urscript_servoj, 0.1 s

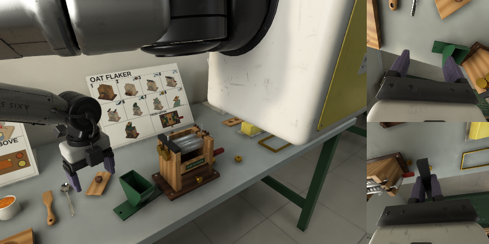R joints 84 44 -112 138 -113 77 -81, 314 -158 1052, 1 0 -100, -2 -100 0, 17. L joints 82 73 -124 135 -124 64 -97, 290 325 988, 0 0 -100, 20 -98 0, 75. Torso joints 579. Base. Camera -189 381 1349, 74 -50 -45, -56 -83 -1
servoj([1.4638, 0.7598, -1.9538, 2.4064, -1.9752, 1.3353, -1.4068]) # right
rq_move(210) # right
servoj([1.4349, 1.2702, -2.1695, 2.3495, -2.1580, 1.1098, -1.7014]) # left
rq_move(50) # left
set_torso([0.579])
set_base([0.000, 0.000, 0.0000])

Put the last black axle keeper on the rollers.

servoj([1.4677, 0.6454, -1.9115, 2.3902, -1.9321, 1.3615, -1.3389]) # right
rq_move(236) # right
servoj([1.4291, 1.2672, -2.1716, 2.3433, -2.1638, 1.1032, -1.7002]) # left
set_torso([0.582])
set_base([0.000, 0.000, -0.0001])
